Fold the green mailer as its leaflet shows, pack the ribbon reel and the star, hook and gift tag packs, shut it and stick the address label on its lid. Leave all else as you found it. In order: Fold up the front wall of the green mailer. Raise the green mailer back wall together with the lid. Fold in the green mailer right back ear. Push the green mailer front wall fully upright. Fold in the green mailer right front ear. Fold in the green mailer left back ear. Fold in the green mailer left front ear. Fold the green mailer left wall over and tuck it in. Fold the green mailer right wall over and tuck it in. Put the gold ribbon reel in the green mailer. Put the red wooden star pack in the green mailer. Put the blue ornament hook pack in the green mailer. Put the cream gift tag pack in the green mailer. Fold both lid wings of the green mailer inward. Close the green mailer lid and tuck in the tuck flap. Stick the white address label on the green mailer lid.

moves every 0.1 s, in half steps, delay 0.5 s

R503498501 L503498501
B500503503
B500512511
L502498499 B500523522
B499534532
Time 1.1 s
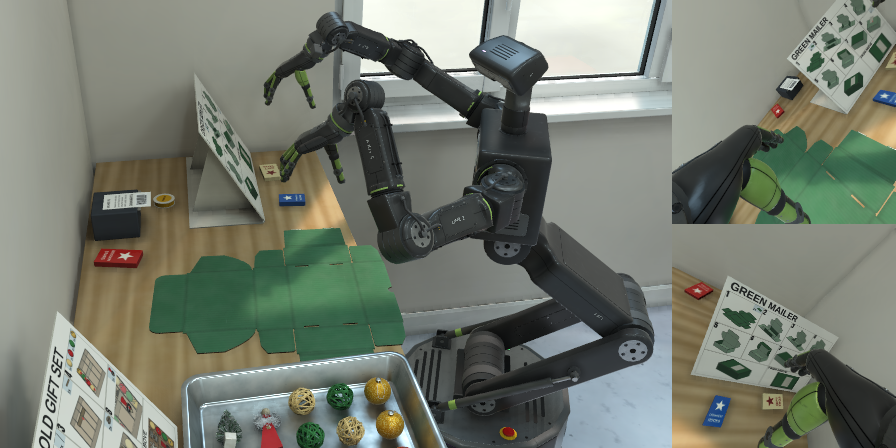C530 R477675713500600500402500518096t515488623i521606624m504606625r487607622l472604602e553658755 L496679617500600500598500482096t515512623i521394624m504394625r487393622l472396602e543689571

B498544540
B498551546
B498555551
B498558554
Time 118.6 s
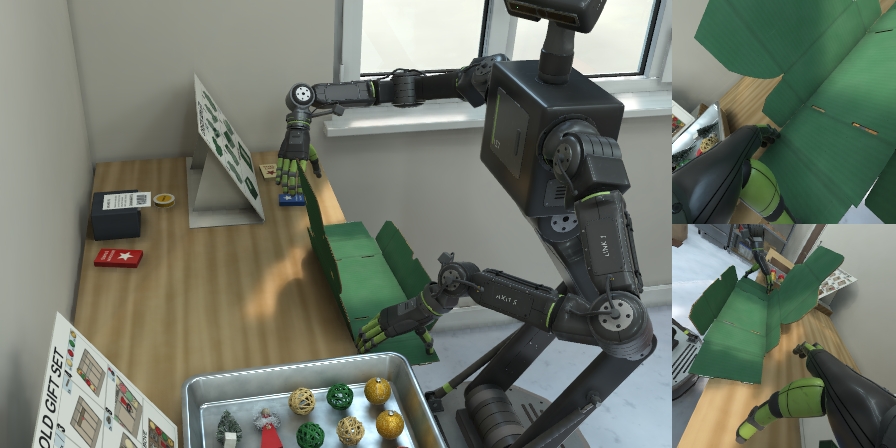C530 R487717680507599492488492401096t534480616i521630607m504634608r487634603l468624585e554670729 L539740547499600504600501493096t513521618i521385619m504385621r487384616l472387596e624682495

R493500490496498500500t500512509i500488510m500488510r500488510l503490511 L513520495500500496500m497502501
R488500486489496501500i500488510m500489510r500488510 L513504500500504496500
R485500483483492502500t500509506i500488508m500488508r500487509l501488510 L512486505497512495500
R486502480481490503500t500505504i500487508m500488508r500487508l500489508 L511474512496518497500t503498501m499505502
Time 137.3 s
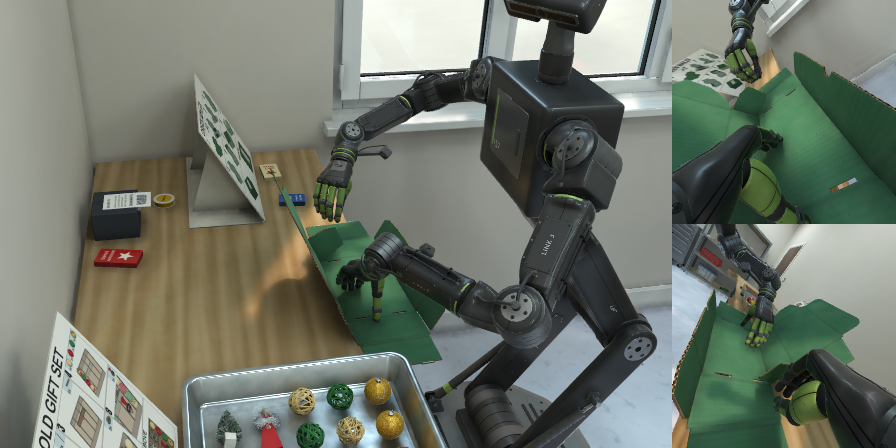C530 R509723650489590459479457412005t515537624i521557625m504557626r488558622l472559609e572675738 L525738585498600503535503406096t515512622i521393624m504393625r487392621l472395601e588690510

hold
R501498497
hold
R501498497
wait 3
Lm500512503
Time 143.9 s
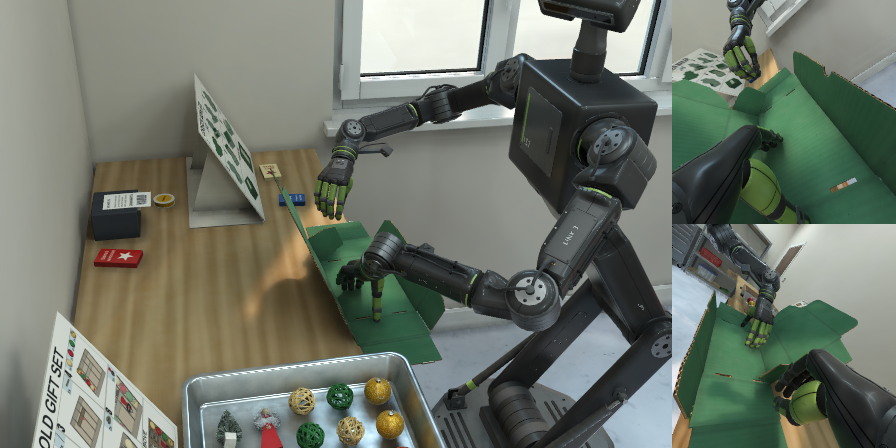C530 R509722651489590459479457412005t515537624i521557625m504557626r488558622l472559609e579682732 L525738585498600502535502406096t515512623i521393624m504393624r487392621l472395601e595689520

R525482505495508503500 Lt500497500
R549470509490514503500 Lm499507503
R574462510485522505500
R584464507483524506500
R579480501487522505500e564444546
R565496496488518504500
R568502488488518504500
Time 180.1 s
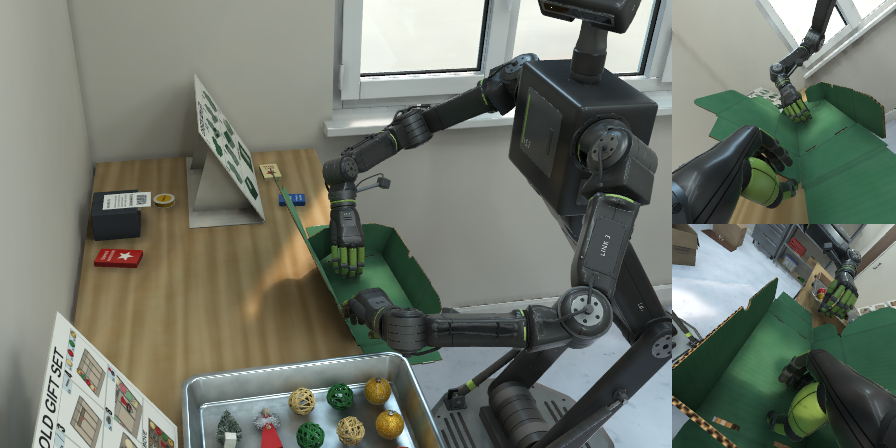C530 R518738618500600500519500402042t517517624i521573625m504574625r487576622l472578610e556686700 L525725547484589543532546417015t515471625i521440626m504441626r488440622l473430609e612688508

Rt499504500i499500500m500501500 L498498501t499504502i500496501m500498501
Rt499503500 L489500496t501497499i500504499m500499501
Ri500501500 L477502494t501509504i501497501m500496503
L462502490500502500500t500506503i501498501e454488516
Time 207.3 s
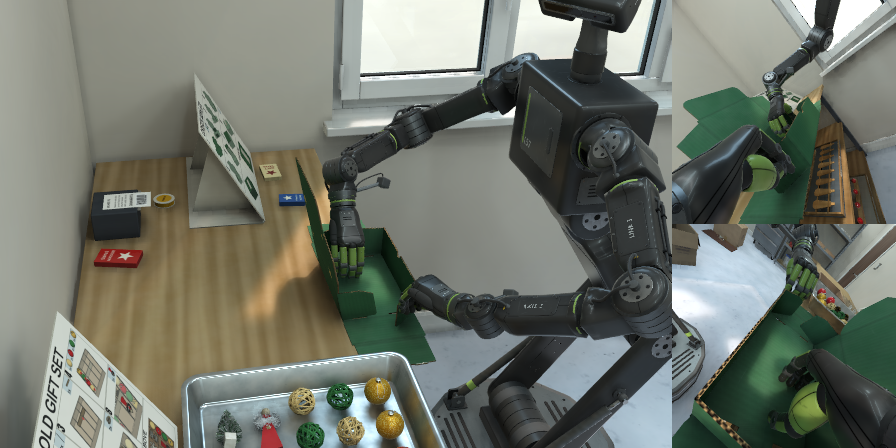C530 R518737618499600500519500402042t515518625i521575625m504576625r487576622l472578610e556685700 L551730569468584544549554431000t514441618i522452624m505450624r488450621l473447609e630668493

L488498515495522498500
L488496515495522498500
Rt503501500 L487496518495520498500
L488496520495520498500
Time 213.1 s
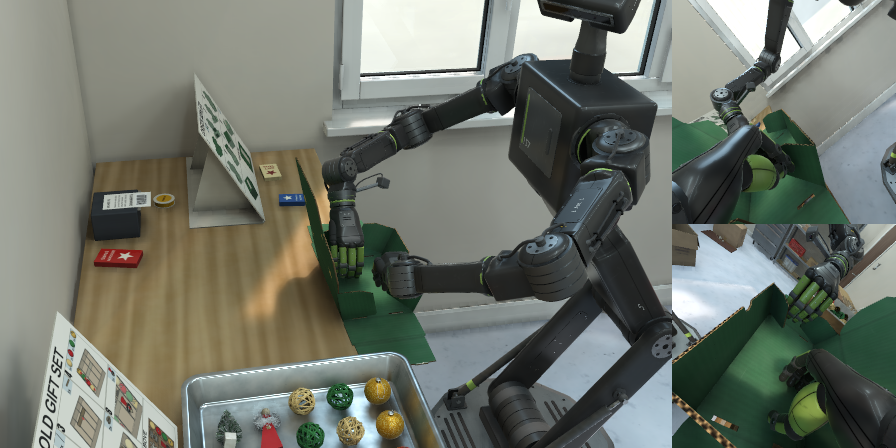C530 R518738618500600500519500402043t515518624i521576625m503575625r487576622l472578610e556686700 L542729584498593537507537407000t514443619i522451625m504450624r487450621l472447609e594659503

Lt503494497m501503498
Li499509496
Lt503495497i498508496
Rt500501499 Lt503493497i498509496
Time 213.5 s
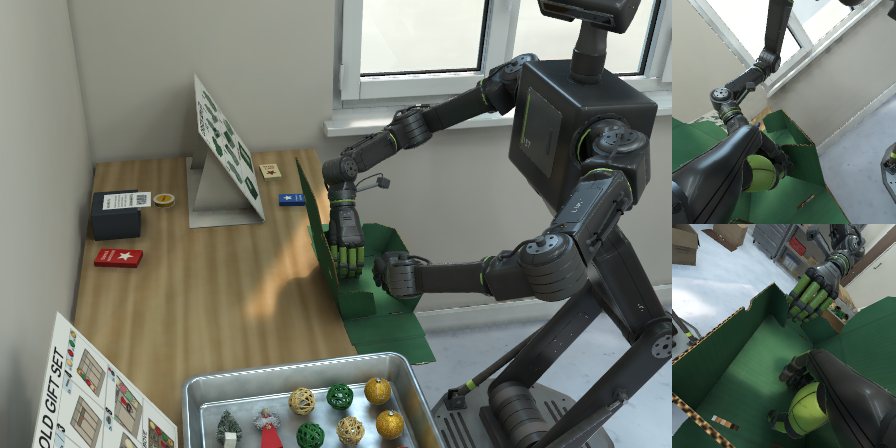C530 R518737618500600500519500402042t515518625i521576625m504576625r487576622l472578610e556686700 L542729584498593537507537407000t513443619i521452624m503451624r487449621l472447609e594659503

Rt500500499 Lt503491495i498510495m501504498
Lt504490494
Rt500501500 Lt504489494i498511495
Lt503488493
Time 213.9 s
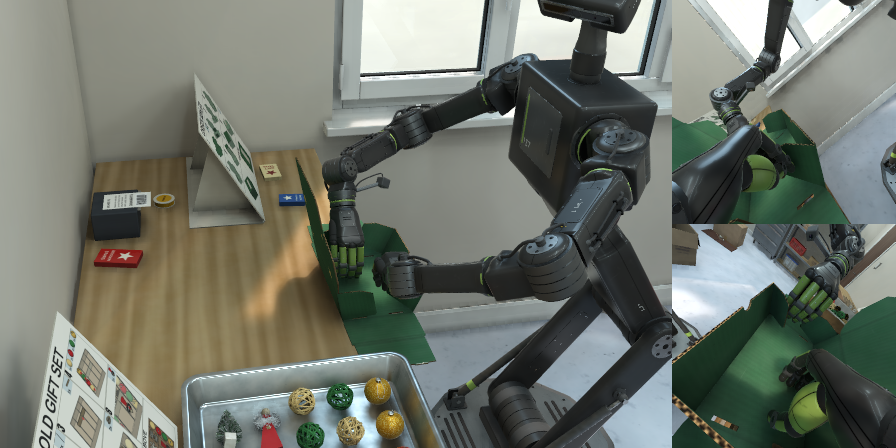C530 R518737618500600500519500402042t515518625i521576626m504576625r487576622l472578610e556686700 L542729584498593537507537407000t514443619i522452625m504451624r487449621l472447609e594659503

Ri501503500 Lt503490495
Lt502495498i497507497m500503499
hold
Lt503493496i498509496
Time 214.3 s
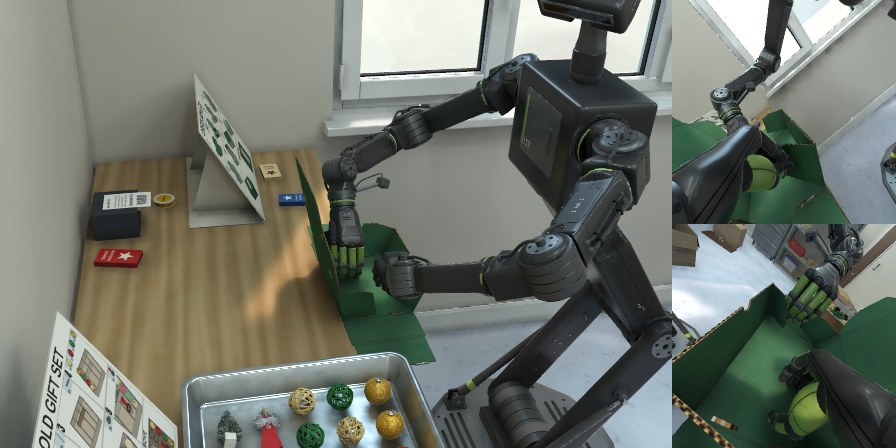C530 R518737618500600499519499402043t515518624i521575626m504576625r487576622l472578610e556686700 L542729584498593537507537407000t514442619i522453624m504451624r487449621l472447609e594659503

Lt504491495i499510495m501504498
Lt504488493i498512494m501505497
Rt499501501i500502501 Lt505483489i497514493m501506496
Lt504482490r500504500l500504500
Lt504487494i498511495m501505498
Lt503492497i498508496m501503498
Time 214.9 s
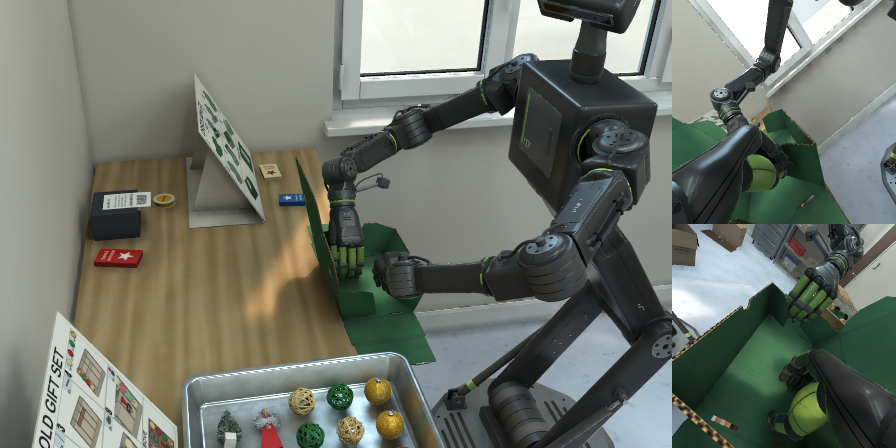C530 R518738618500600500519500402043t516518624i521576625m504576625r487576622l472578610e556686700 L542729584498593537507537407000t514443619i521452624m503451624r487449621l472447609e594659503

Rt499501500i500502500 Lt503495498i499507497m501502499
Lt504494498i500508497
Lt504497498i500507497r500496500l500496500
Lt503498498i499507497
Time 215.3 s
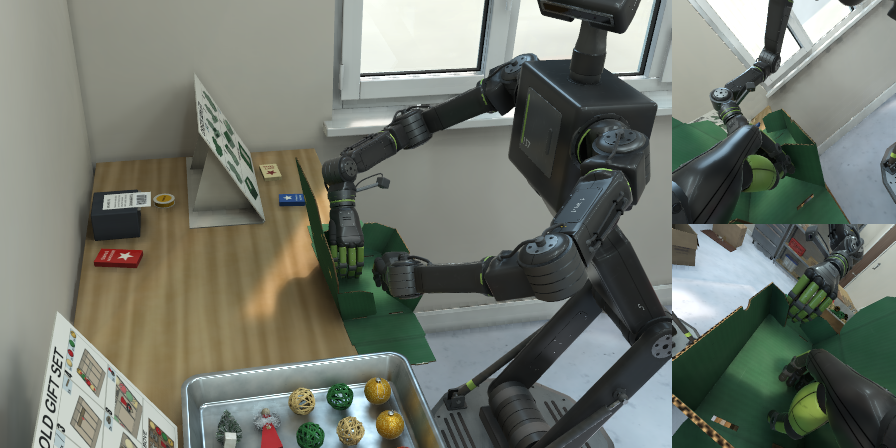C530 R518737618500600500519500402043t515518624i521576625m504576625r487576622l472578610e556686700 L542729584498593537507537407000t514442618i521453624m504451624r487449621l472447609e594659503

Lr500497500
Rt499500500 Lt503491495i498510496m501504498
Lt504490495
L501496497t504489494i498511495m501505498
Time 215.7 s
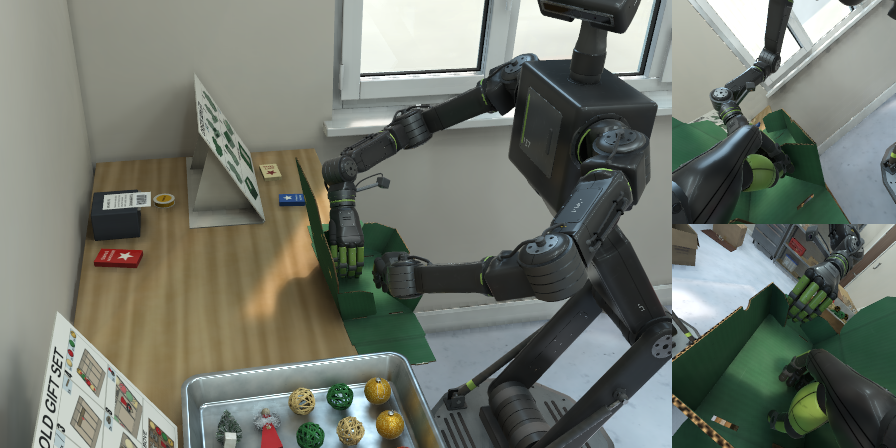C530 R518737618500600500519500402042t515518625i521576625m504576625r487576622l472578610e556686700 L542729584498593537507537407000t514442619i521452624m504450624r487453621l472451609e594659503

L504488491t503494497i498508496m500503498
Rt498500500i500501500 L506484481t502497499i498507497m500502499
L509486469t502498500i498504498m500501499r500504500l500504500
Ri500501501 L511490459498502501500t503499500
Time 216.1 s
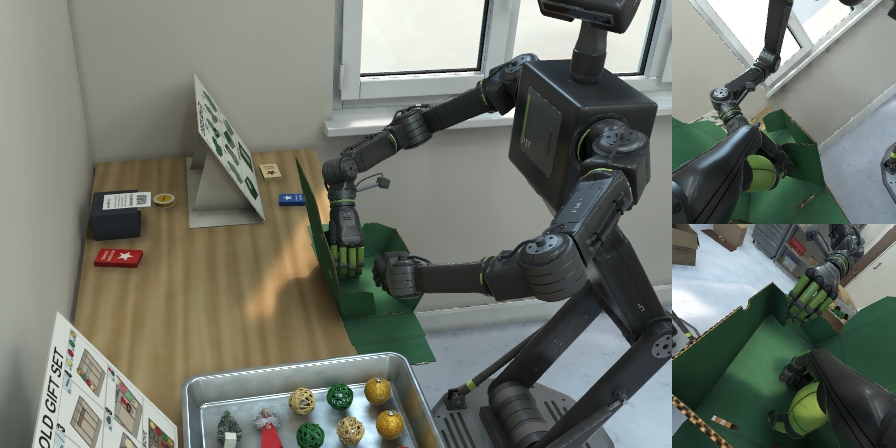C530 R518737618500600500519500402043t515518625i521576625m504576625r487576622l472578610e556686700 L542729584498593537507537407000t514442619i522453624m504451624r487449621l472447609e594659503

Ri500501501 L515496459496502500500t503501500i499504498r500499500l500499500
L516500461496502500500t503500500i499505498
L517500467493504499500t503497499i499507498m501502499r500497500
Rt499501500 L512492476491510500500t503496498i498507497
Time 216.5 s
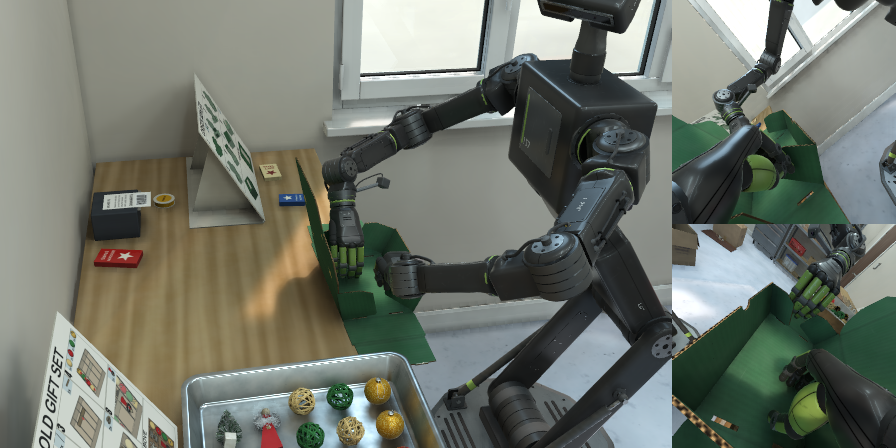C530 R518737618500600500519500402043t515518624i521576625m504576625r487576622l472578610e556686700 L543727581498593537507537407000t514442619i522452624m503451624r487449621l472447609e596658502

L504474487487520500500i498507497
Rt499502500 L497462495485524501500t502499499i498507497
L495462498485526501500t503494497i499509496m501503498
Ri500503500 L496466502485526501500t504492496i498510495
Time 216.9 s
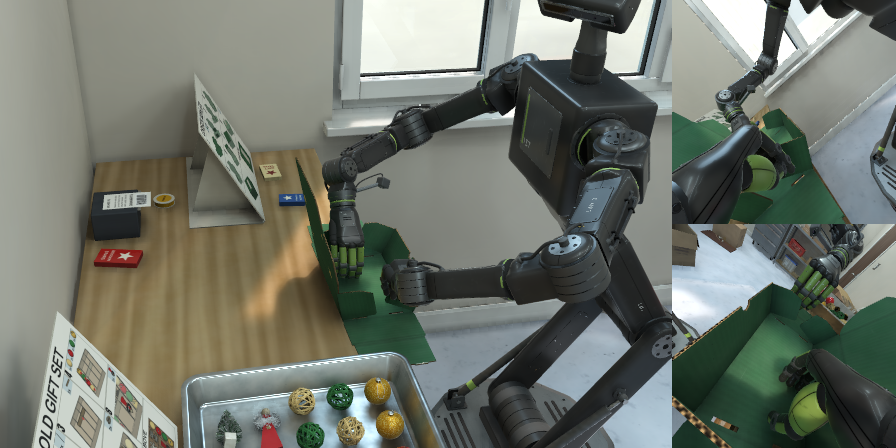C530 R518737618500600499519499402043t515517624i521575625m504575625r487576622l472578610e556686700 L546726572498594535505535406000t514443619i522452624m503451624r487450621l472448609e601656498

L496468504485528501500t504491495i498510495m501504498
L496472506487526502500t503490494i498510495
L496480506491518500500t504489494i499511495
L498488505494512501500t504488494m501505498
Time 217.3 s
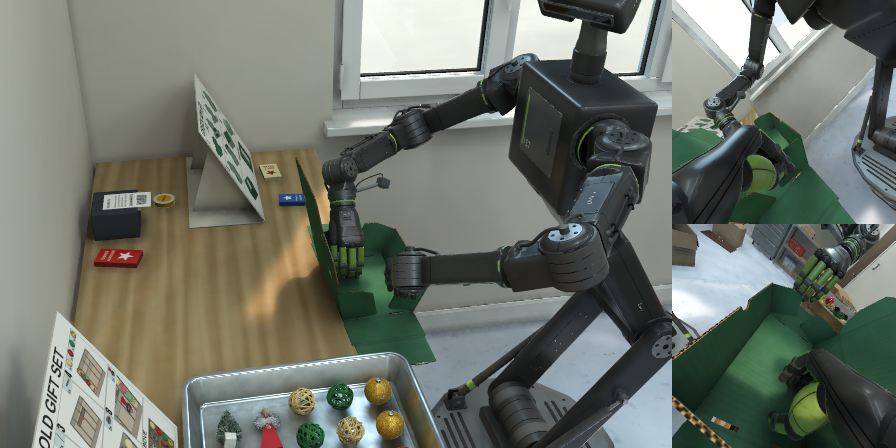C530 R518737618500600499519499402043t515517624i521575626m504575625r487576622l472578610e556686700 L547722569501596527494527404000t514443619i521452625m504451624r487449621l472447610e600651498

Ri501502501 Lt503488493
Lt503487492m500505497
Rt499502501 Lt502489493i495507496m500505497
Lt503488493i495508496
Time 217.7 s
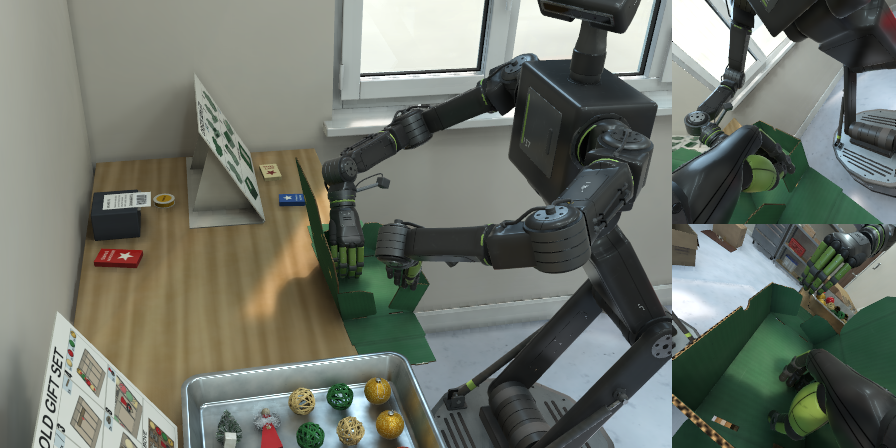C530 R518738618500600500519500402043t515518624i521576625m504575625r487576622l472578610e556686700 L546715569504599515473516405000t514442618i522453624m504451624r487449621l472447610e593645502

Lt503486491i495510495m501505497
L499498503t504484490i497512494m501506497
Ri500501500 L496498506500502500500
Rt499501500 L496498511498504501500t505483489i497514493
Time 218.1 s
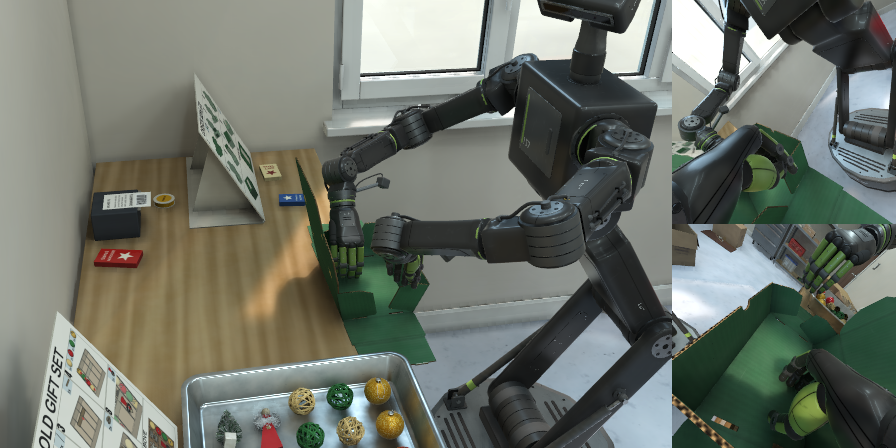C530 R518737618500600499519499402043t515518624i521576625m504575625r487576622l472578610e556686700 L546714569504599513469514406000t516441618i525455623m504451624r487449621l472447610e591644503

L497500513498504501500i499515492m501507496
L497500513498504501500t506482488
L496498511498504501500t506481488i498516492m501508496
L496498511496506502500t507480487i498516492m502508496
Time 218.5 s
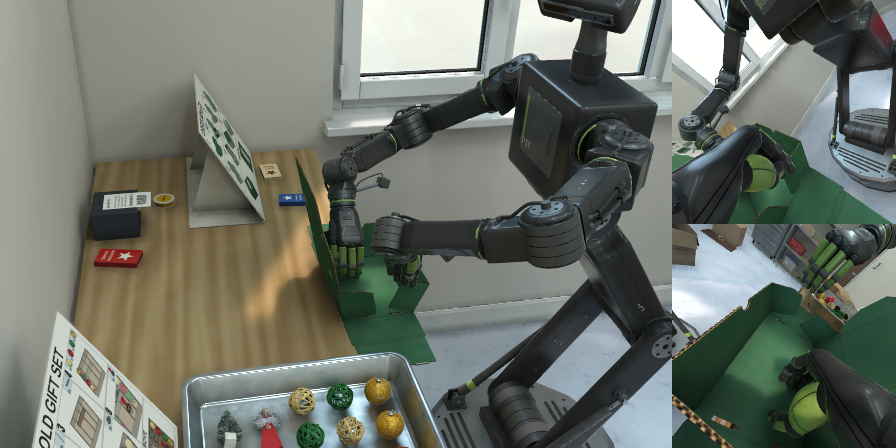C530 R518737618500600500519500402042t515519625i521576626m504575625r487576622l472578610e556686700 L546714569504599513469514406000t514440618i521454624m504451624r487449621l472447610e591644503

L495498512496506502500
Rt499501499 L496500511496506500500t506487492i498512494m502506497
L496502511496506500500t505485490i497514492m501507496e484492513
L499504512496510502500t505484489i497515492
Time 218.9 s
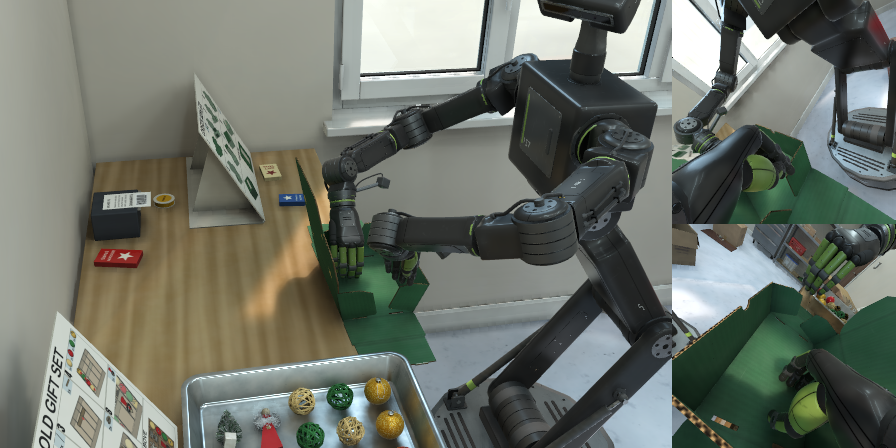C530 R518737618500600500519500402042t515518625i521576625m504575625r487576622l472578610e556686700 L545714571504599512466513407000t513440617i521455623m503451624r487449621l472447610e589644505

Rt499501500 L498504510496510502500t505483488i497515492m501508496
L496506506496506502500t506479485i497517491m501509495
L496508502
L497508499
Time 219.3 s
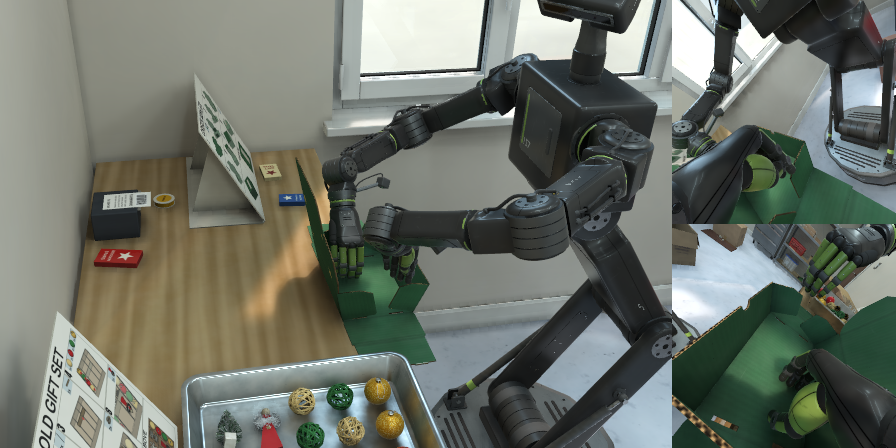C530 R518737618500600500519500402043t515518624i521576625m504575625r487576622l472578610e556686700 L544714573504600509462510408000t514439617i522454624m504451624r487449621l472447610e586643507

Rt499501501 L495506498i497518490
L490504498
L490504498
L490504498
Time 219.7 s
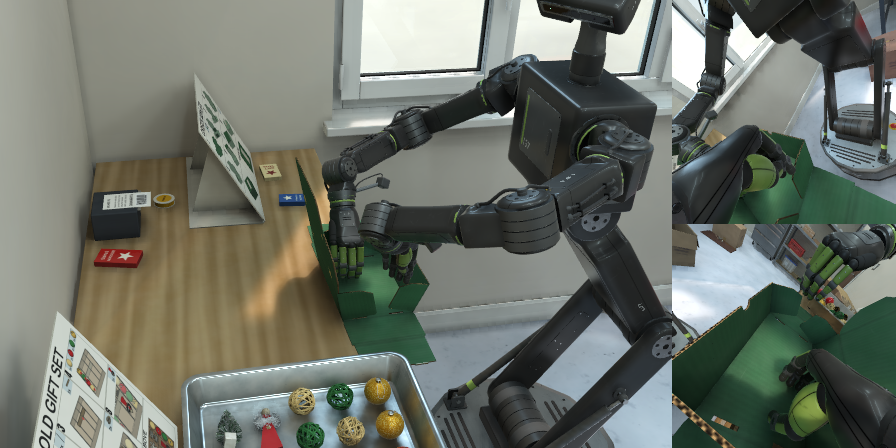C530 R518738618500600499519499402043t515518624i521576625m504575625r487576622l472578610e556686700 L543716575503600506457507410000t515438617i522454624m505450624r487449621l472447610e583643510

L490506498
L491506500
L491506500
L493506499
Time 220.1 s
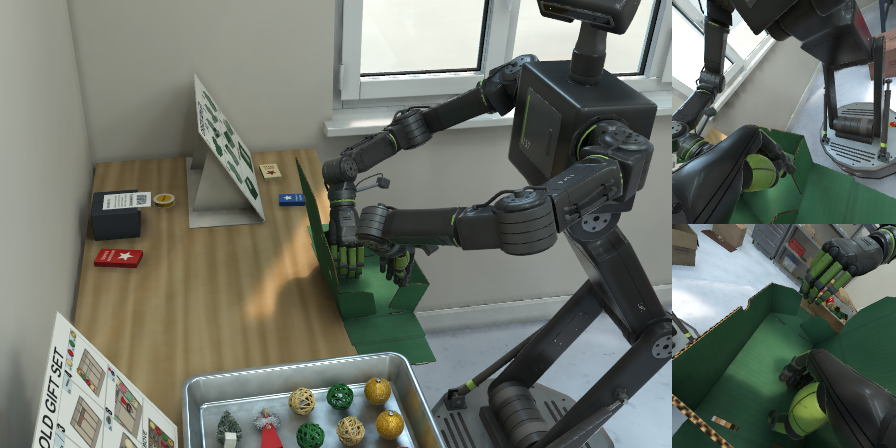C530 R518737618500600500519500402043t515518624i521576625m504575625r487576622l472578610e556686700 L542717574503600506457507410000t515438617i522454624m505450624r487449621l472447610e583644511

Ri500500501 L493508499
L493508499
L493508499
Rt500501500i500501500 L495506498
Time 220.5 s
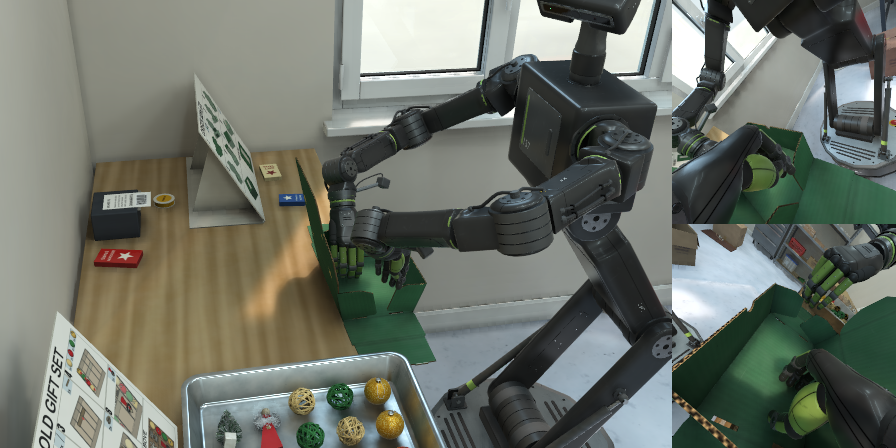C530 R518737618500600500519500402043t515518624i521576625m504575625r487576622l472578610e556686700 L540719574503600506457507410000t515439617i522455623m505450624r487449621l472447610e581645512

hold
L501502502
Ri500501500
hold
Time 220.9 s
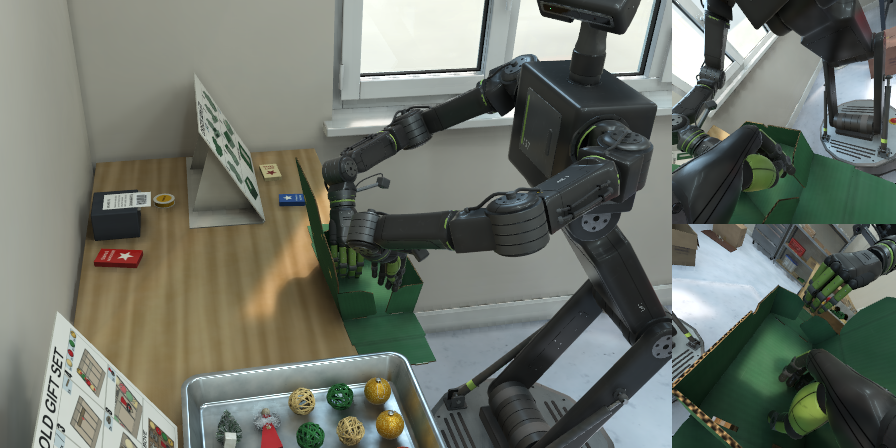C530 R518737618500600499519499402043t515518625i521575626m504575625r487576622l472578610e556686700 L538720573503600506457507410000t515439617i522455623m505451624r487449621l472447610e580646513

L502494499502498499500
L504472491507492496500
L504456487509488496500
L502468490505492497500
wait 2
